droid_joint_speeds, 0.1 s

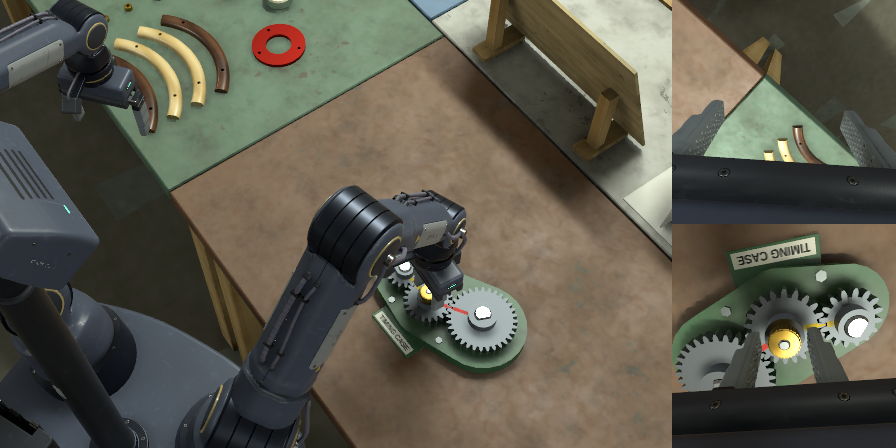R joints -12 36 -26 104 -8 41 26, 453 -267 79, -2 0 -100, 48 88 -1, 42. L joints -16 6 -22 105 -19 69 17, 383 300 250, 0 0 -100, -26 97 0, 108. Torso joints 538. Camera -258 -590 1569, 43 30 -85, 53 -85 -4

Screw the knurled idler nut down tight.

[0.00, 0.00, 0.00, 0.00, 0.00, 0.00, 0.00, 0.65, 0.00, 0.00, 0.00, 0.00, 0.00, 0.00, 0.00, 0.02, 0.000]
